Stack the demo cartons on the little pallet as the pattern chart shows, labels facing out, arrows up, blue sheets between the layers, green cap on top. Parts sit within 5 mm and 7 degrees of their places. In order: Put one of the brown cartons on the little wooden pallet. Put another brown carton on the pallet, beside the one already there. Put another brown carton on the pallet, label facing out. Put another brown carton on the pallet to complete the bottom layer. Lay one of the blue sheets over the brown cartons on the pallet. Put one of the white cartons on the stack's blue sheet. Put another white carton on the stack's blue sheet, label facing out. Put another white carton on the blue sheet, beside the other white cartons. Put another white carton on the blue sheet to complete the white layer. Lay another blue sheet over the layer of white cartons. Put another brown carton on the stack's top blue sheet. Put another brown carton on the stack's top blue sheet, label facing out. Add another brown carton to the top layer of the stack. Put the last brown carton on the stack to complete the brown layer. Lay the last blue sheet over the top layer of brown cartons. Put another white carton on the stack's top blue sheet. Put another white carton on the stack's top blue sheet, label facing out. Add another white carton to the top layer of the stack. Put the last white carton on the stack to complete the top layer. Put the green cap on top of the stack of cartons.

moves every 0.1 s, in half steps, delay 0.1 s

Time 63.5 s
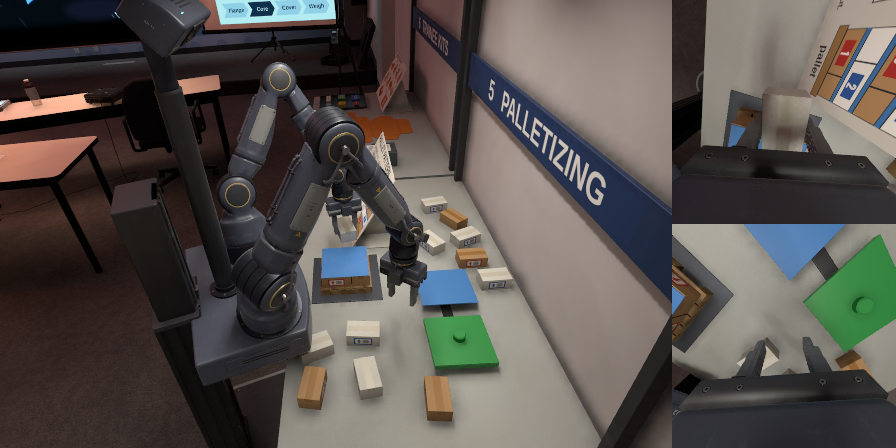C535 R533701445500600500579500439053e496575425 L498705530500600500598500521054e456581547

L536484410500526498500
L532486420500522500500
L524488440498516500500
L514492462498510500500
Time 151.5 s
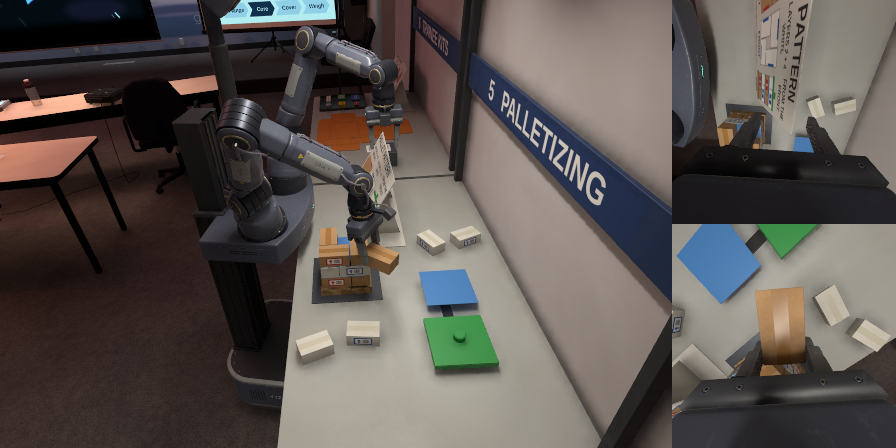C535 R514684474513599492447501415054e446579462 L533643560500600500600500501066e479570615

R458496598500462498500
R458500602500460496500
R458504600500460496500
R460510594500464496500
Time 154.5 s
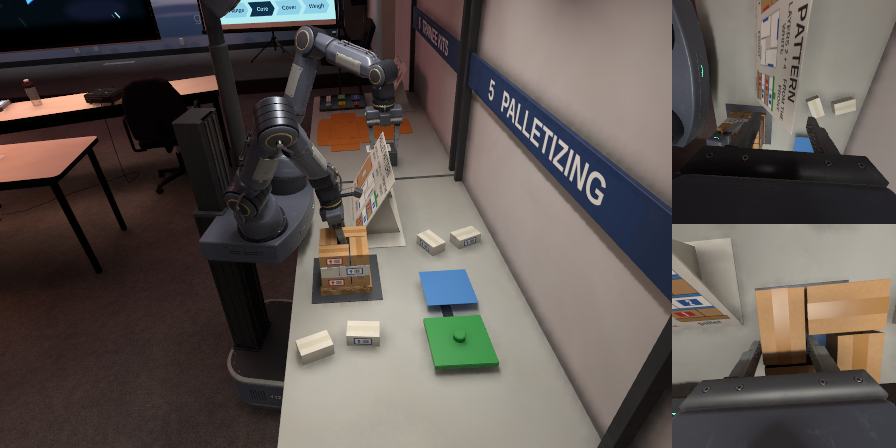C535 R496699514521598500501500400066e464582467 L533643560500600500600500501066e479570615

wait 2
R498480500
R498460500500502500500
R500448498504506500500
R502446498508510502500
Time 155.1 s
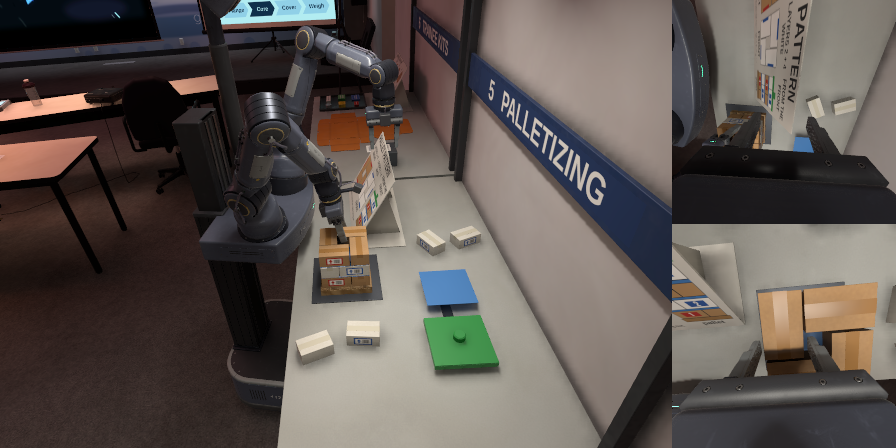C535 R496693514521598500500500400066e459580468 L533643560500600500600500501066e479570615

R506460496514518504500
R510476494520526504500
R512484492522530506500
R510488492522532508500
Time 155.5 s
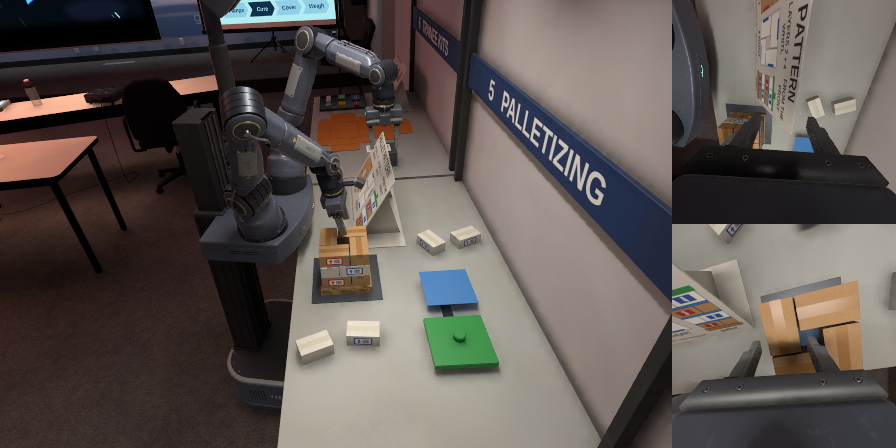C535 R498686513519598508485511402066e447576467 L533643560500600500600500501066e479570615

R512490494524532510500
R510494492522530510500
R510494492522530510500e494512476
R510494492520532510500e496514476
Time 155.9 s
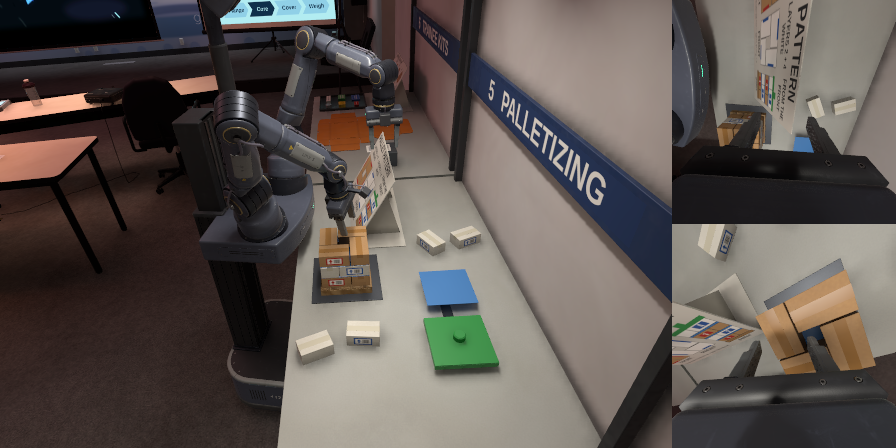C535 R501684511515597520462525411066e444577464 L533643560500600500600500501066e479570615

R510496492520532512500e500514478
R512496492520532514500
R512496492520530514500
R512496492520530514500
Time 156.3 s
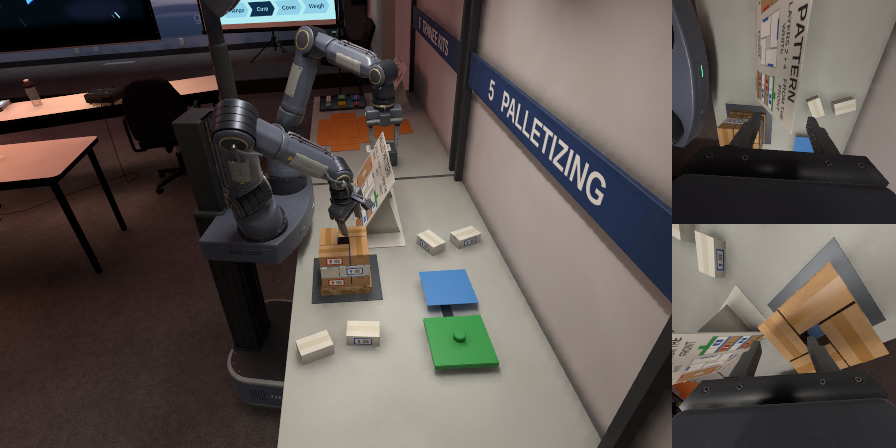C535 R503683509512594532439532427066e443579460 L533643560500600500600500501066e479570615

R510496492520530516500
R512496492518532516529
R512498492518530516500
R512498492518530516500
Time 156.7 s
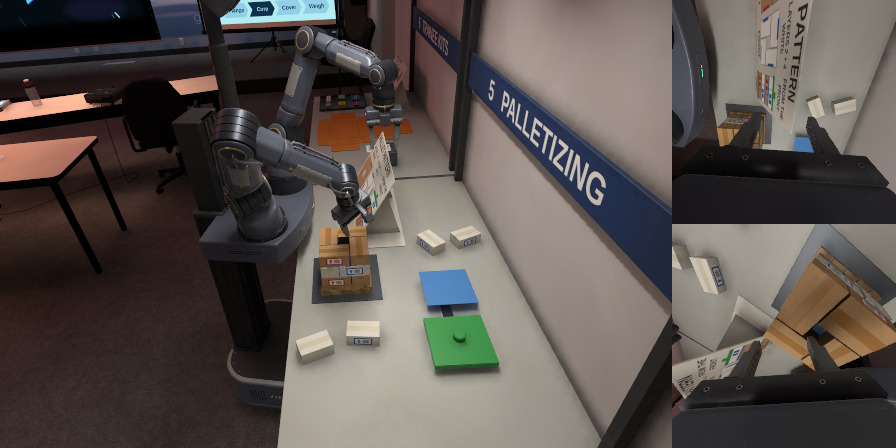C535 R506683507510590542422533448066e444583456 L533643560500600500600500501066e479570615

R512498490518530518500
R512498490516530518500
R512500492516530518500
R512500492516530520500
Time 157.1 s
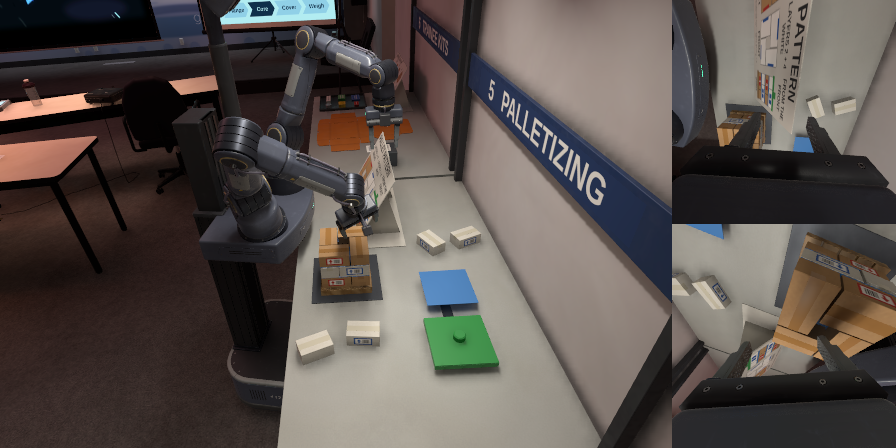C535 R509683505509585551408527471095e445586452 L533643560500600500600500501066e479570615

R514500490516530520500
R512502490516530520500
R514502488516530520500
R514502490516530520500
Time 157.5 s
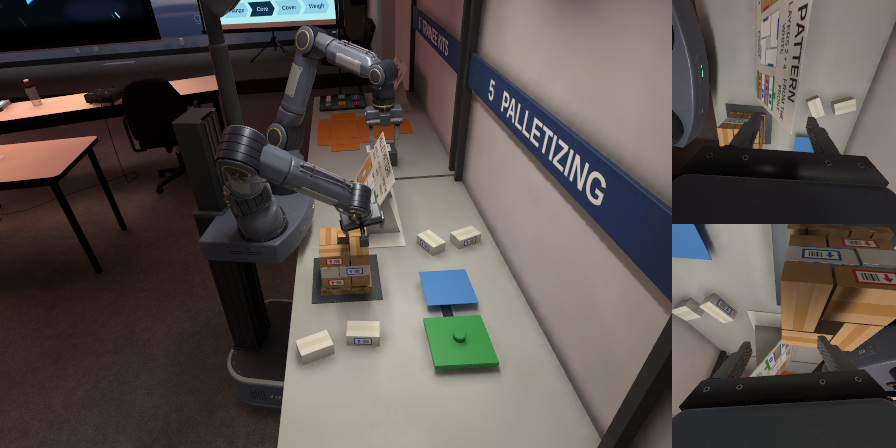C535 R512683503509580559401515495095e447589449 L533643560500600500600500501066e479570615

R514502490514530520500
R514504490514530520500
R516504488514530520500
R516506488514530520500
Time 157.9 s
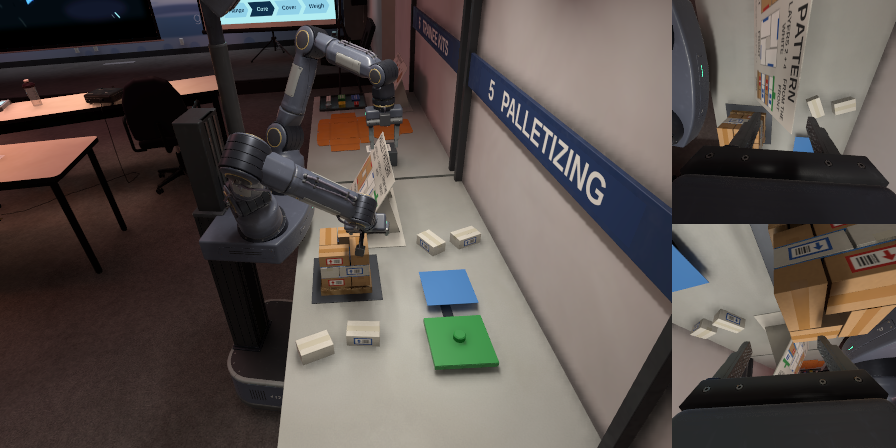C535 R516684500511575566402499518095e448593447 L533643560500600500600500501066e479570615

R514506488514530522500
R516506488514530522500
R516508488514530520500
R518508488514530520500
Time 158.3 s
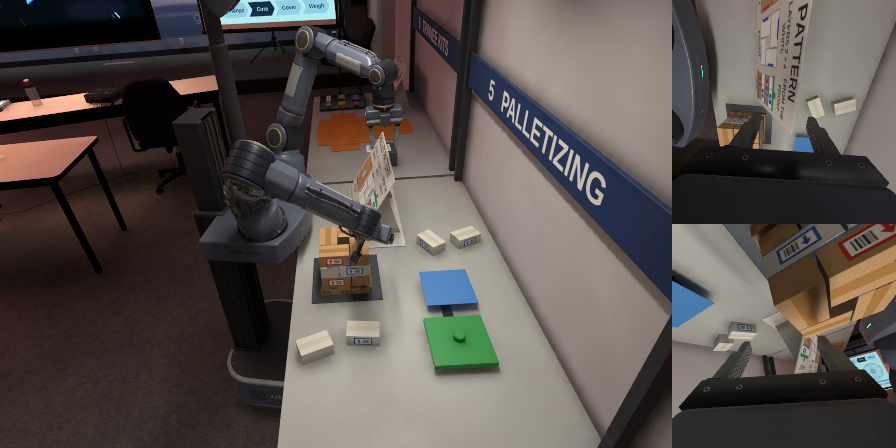C535 R519686497514569570409481538095e450596445 L533643560500600500600500501066e479570615

R516508488514532520500
R518510488512532520500
R518510486512530520500
R518512486514530520500
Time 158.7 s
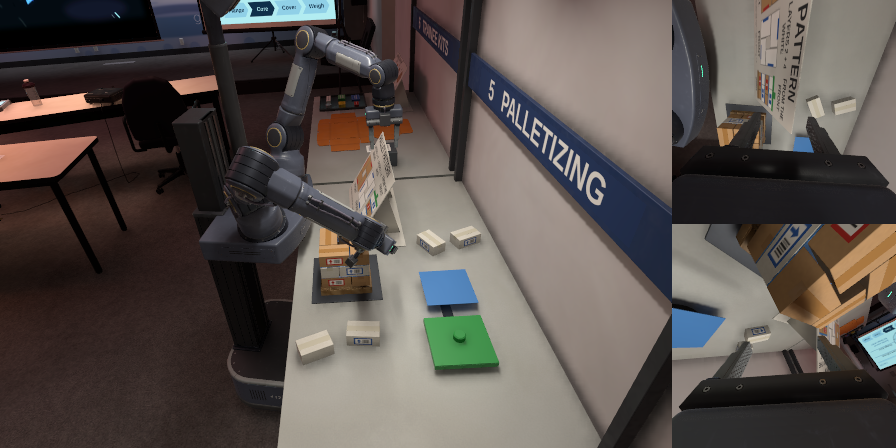C535 R524688494521565573424463554095e452599443 L533643560500600500600500501066e479570615

R518512486514532518500
R518512486514532518500
R518512486514532518500
R518514486514532516500
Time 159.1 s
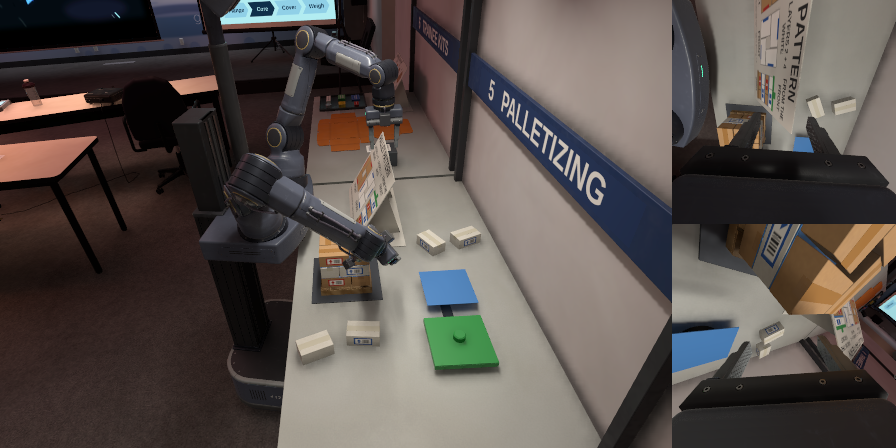C535 R528691491529561574445448565095e453602441 L533643560500600500600500501066e479570615

R520516484516532516500
R520516484516532516500
R520514484516532514500
R518516486516532512500
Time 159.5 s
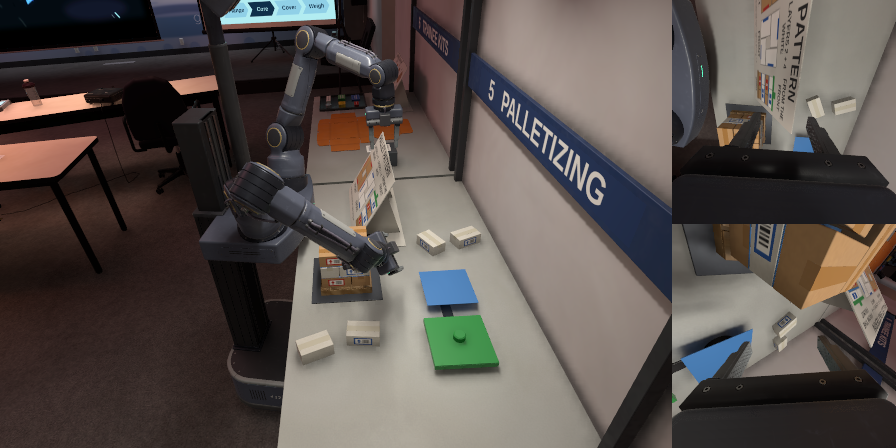C535 R532695487539557573468434568095e454606439 L533643560500600500600500501066e479570615

R520516484518532512500
R520516484520532512500
R520518482520534512500
R520518484520532510500
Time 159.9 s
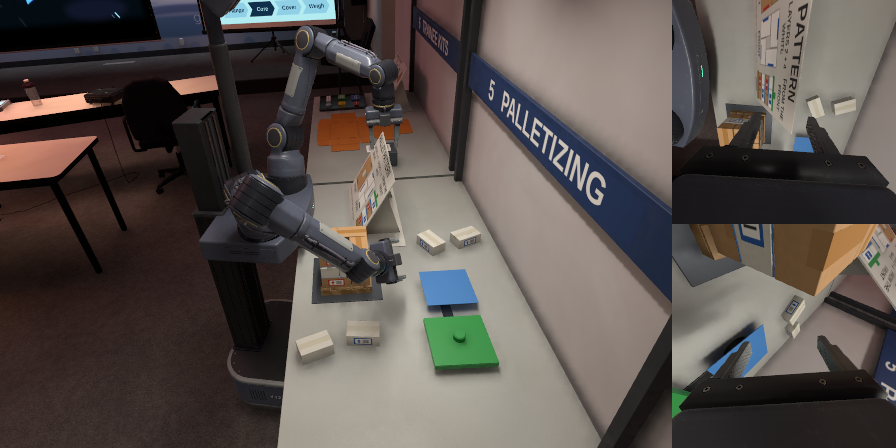C535 R537698483551551569491423563095e453612435 L533643560500600500600500501066e479570615

R520518484522532508500
R520518484522532506500
R520518482524530506500
R520520482526530506500
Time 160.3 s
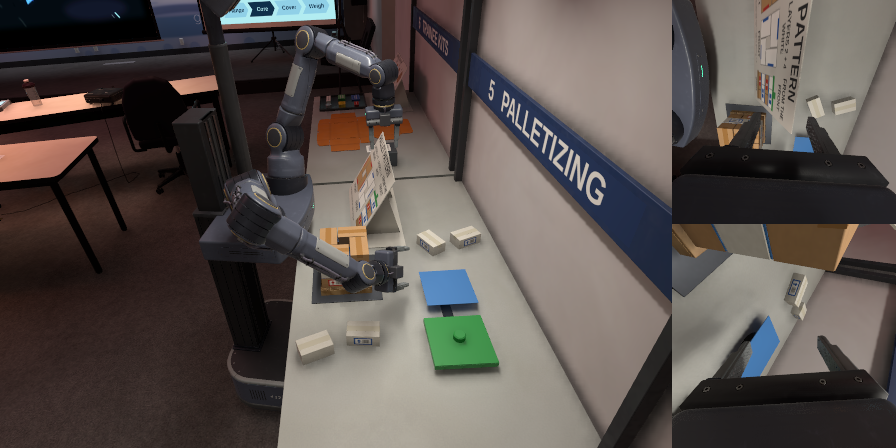C535 R542703479564544563509414550095e451620431 L533643560500600500600500501066e479570615

R520518484526528504500
R520518484526528502500
R520518482528526502500
R518516484528524500500
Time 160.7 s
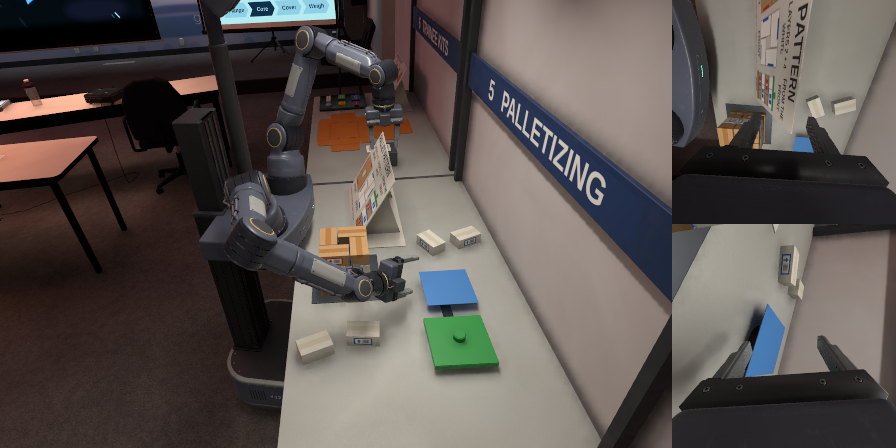C535 R546707475575534557520406529095e447633427 L533643560500600500600500501066e479570615

R512510490518516500500
hold
hold
hold
hold
